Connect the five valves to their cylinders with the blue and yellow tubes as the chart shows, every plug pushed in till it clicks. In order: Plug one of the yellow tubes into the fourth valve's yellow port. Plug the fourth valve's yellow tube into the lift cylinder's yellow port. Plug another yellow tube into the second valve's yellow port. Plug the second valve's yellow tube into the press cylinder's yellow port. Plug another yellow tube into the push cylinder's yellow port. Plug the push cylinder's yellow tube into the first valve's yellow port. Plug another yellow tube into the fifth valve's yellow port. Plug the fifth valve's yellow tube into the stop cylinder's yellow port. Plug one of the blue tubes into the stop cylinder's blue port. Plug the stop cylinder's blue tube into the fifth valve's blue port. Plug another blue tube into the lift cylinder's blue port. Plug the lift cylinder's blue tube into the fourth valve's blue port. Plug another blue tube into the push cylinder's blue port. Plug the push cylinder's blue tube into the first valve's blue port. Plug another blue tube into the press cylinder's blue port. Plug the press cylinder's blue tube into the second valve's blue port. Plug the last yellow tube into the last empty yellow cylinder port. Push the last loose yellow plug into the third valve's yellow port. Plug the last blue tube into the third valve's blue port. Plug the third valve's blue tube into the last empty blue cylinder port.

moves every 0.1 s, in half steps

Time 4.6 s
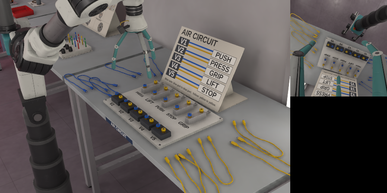C529 R482652589500600500461500592175t500404700i583548700m417548700e456560506

R496498502
R496494502e492490499
R496482502e477458508
R496464502e464424518
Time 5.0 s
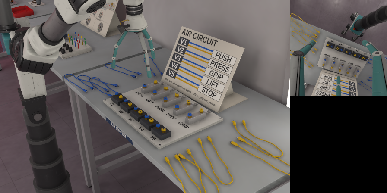C529 R482650589500600500461500592175t500404700i583548700m417548700e454558507

R496446502e457402523
R496432502e455394525
R498430502e457398523
R500434502e466410518
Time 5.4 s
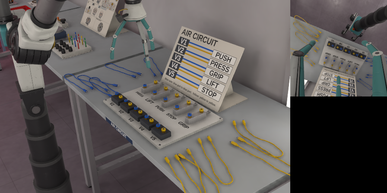C529 R482640589500600500461500592175t500404700i583548700m417548700e447541512

R498442502e474420515
R498446502e481426512
R498446500e482426514
R498442502e480424514
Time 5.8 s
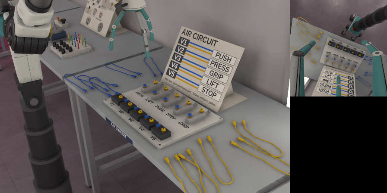C529 R482631589500600500461500592175t500404700i583548700m417548700e443527515

R498442502e485428510
R496448502e493438505
R496460502e502452500
hold
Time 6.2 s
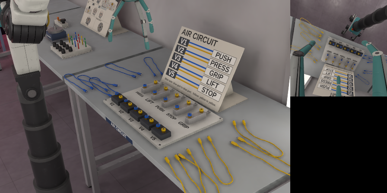C529 R482623589500600500461500592175t500404700i583548700m417548700e441516518

hold
hold
hold
R498496496500494496500t500503500i497499500m503499500e502510478
R499498490503488492500t500509500i492496500m508496500e504520462
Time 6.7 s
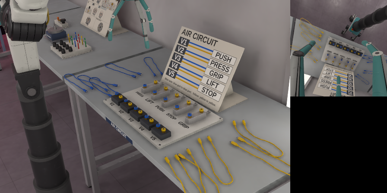C529 R482623589500600500460500592175t500405700i582548700m418548700e442514517

R502502480505480489500t500512500i490494500m510494500e507536438
R505506470506474487500t500511500i491494500m509494500e511554417
R508512461508466483500t500511500i491494500m509494500e511574399
R511520455510462483500t500511500i491495500m509495500e504582392
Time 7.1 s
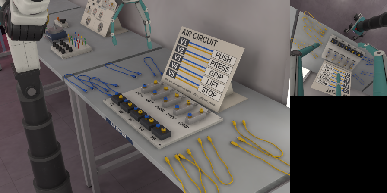C529 R484624585507600504448500586147t500420700i569540700m431540700e443521506

R516528449512458481500t500511500i490495500m510495500e494590389
R516538445512456483500t500511500i490495500m510495500e488600388
R517548441512454483500t500511500i490494500m510494500e486618388
R519558440510454485500t500511500i491494500m509494500e486636388
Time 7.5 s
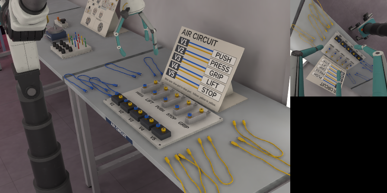C529 R488630576514598514429500571118t500435700i557533700m443533700e441537488

R521568438509454487500t500511500i490494500m510494500e484658392
R523576436509454491500t500511500i490494500m510494500e479674399
R523586436509452493500t500511500i490494500m510494500e469656418
R523596436507452495500t500512500i490494500m510494500e464616442
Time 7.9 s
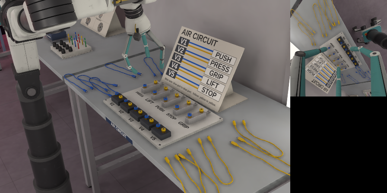C529 R492642565515596524413501550088t500450700i544525700m456525700e438562471

R523606438504450496500t500512500i490494500m510494500e468568464
R525612438502450496500t500512500i489494500m511494500e478544479
R527618437500452498500t500512500i489494500m511494500e491534489
R527622437496452498500t500513500i489494500m511494500
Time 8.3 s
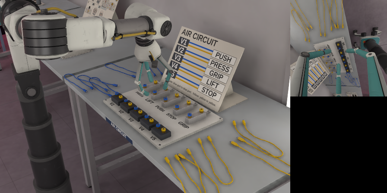C529 R496660555508595530403501523057t500466700i531518700m469518700e434573467

R527624439494454499500t500513500i489494500m511494500
R524624444490454499500t500511500i489494500m511494500
R521620452486456500500t500506500i495497500m505497500
R517614460484458498500t500503500i495497500m505497500
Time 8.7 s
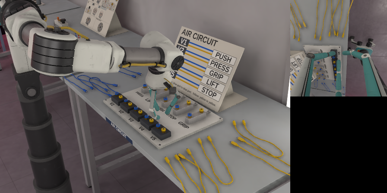C529 R500681545500596528400501497028t500481700i518511700m482511700e438585467

R513600469484462498500t500508498i490494497m510494497
R509584477484468498500t500501500i498499500m502499500
R506566485484474498500
R503552490486480496500t500496501
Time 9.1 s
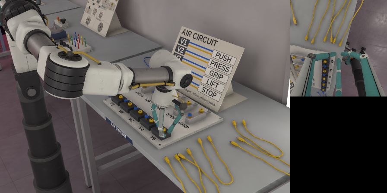C529 R502696540496598519403500478020t500483700i514508699m486508699e442600469

R500536496488486497500
R500524498490490497500
hold
R498504502
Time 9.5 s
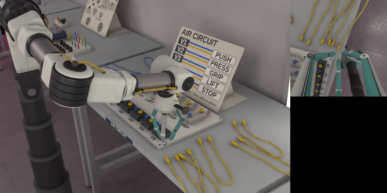C529 R502702539496599513404500471023t500482700i515509700m485509700e443605470

R498500502
hold
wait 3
R496496504
R494494503
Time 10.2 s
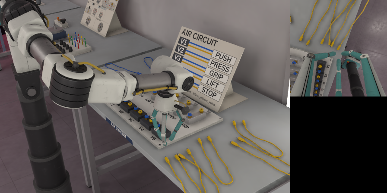C529 R502702539496599513404500471023t500482700i515509700m485509700e443606470

hold
hold
hold
R498510502t500503500i498498500m502498500
R498526502t500505498i494497498m506497498
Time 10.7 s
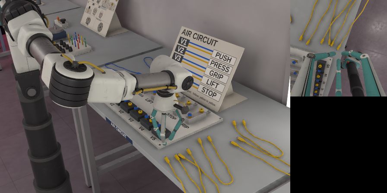C529 R502702539496599513404500471022t500483700i515509700m485509700e443606470

R496548504t500514495i483490493m517490493
R496562504500502500500t500503499i496498499m504498499
R496572504t500508498i490494497m510494497
R496574504t500494503i507505503m493505503
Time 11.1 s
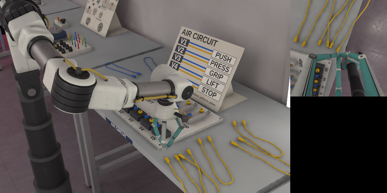C529 R502711539496599513404500471002t500491697i506503697m494503697e443611472

R496568502500502500500
R496562502
R496550502
R496542504t500499500
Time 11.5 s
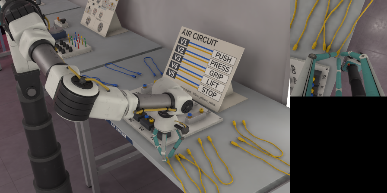C529 R502722539496599513404499472015t500486699i512507699m488507699e444618474

R496530504
R498520504
R498510502500500498500
Ri501500501
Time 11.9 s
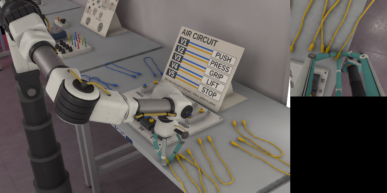C529 R502726540496599513404500472016t500485699i511508698m488508699e444620474

Ri502499502m500499501
Rt500505500i499498501m499500500
Rm499500500
Rt500499500i499498501
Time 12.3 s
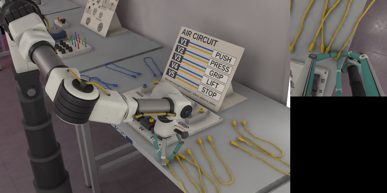C529 R502726540497599513404501472015t500487700i510508698m487508699e444620474

Rt500505498i496495498m509494497
Rt500516494i483488493m522486491
Rt500527488i471482485m532481484
Rt500529487i470481483m526481485
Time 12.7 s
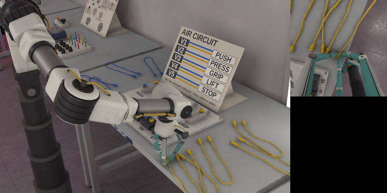C529 R502726540497599513404501472007t500488699i507506697m496506697e444620474

Ri471480484m520481488
Rt500527489i472479484
Rm519480488
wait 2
R494488501i473478484m518479488
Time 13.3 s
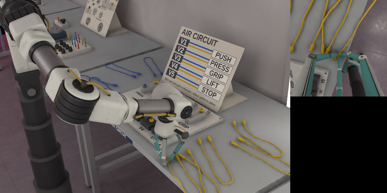C529 R502726540497599514404501472005t500489698i506506697m497506696e444620474

R494470501
R496442502
R498420502500498500500t501520493i483482490m509483494
R500420500496486500500t501519493i485483491m508484495
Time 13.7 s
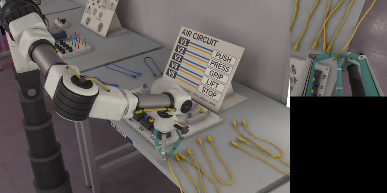C529 R502720540497599514404501472005t500488698i506505697m496505697e443616473

R500432498494474499500t501522492m508484495
R502446496490462497500t501523491i486483491
R502454496488456497500
R502454496489452495500
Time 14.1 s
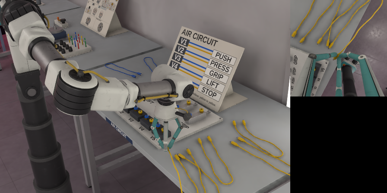C529 R502710538496600508411500455005t500488699i505505697m495505697e444612472

R502456496489452495500i487483491m508484494
R503454494489452495500
R502452496489452493500t501524490i487482491m507484494
R502450496489452493500
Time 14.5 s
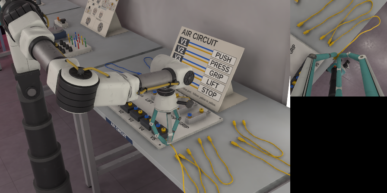C529 R503703537498600501426499433005t500487699i505505697m495504697e446611473

R500448496489452491500t500521492i482488491m519488490
R500448496489454491500
R500446496489454489500
R500444496491454489500
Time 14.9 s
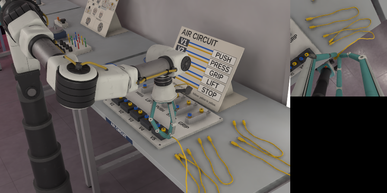C529 R504695536504600495446498416005t500488699i505506697m496505697e446607472

R498442496491452487500
R498442498493452487500
R498440498494452485500
R498438498494454485500
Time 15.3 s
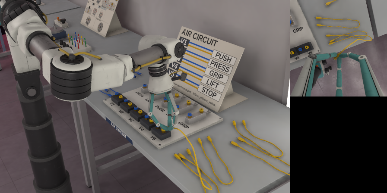C529 R505686535513599493471497404005t500488699i505506697m496505697e443600470

R500436498496454485500
R498436500496454485500
R498436502498454484500
R496434504498454482500
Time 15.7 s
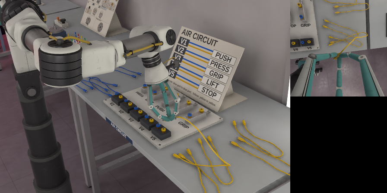C529 R506676534523597495496496400005t500488699i505506697m496505697e439588467

R496434504500454482500t500522492i480486490m519486490
R496434504500454482500t500520493i482487491m517487491
R495434506502454482500t500523491i479485489m521485489
R497434508504454480500t500526489i475482486m524483486
